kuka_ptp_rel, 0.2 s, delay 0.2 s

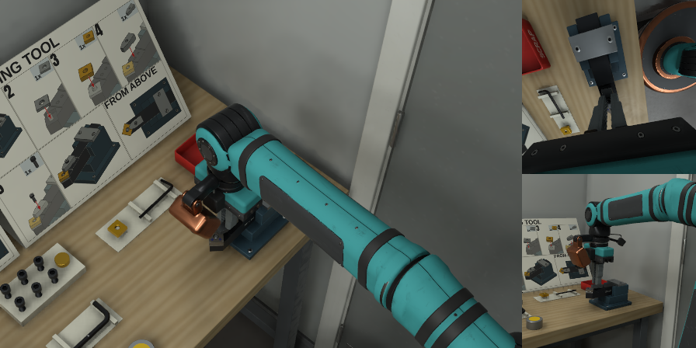R joints 19 -16 117 0 79 -98, 463 -140 96, 1 0 -100, -98 19 -1, 8. Camera 47 561 1351, 27 -52 -81, -86 -51 5

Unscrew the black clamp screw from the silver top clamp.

PTP_REL {A1 0.02, A2 0.08, A3 -0.07, A4 0.04, A5 0.40, A6 -24.09}
GRIP(0.0)
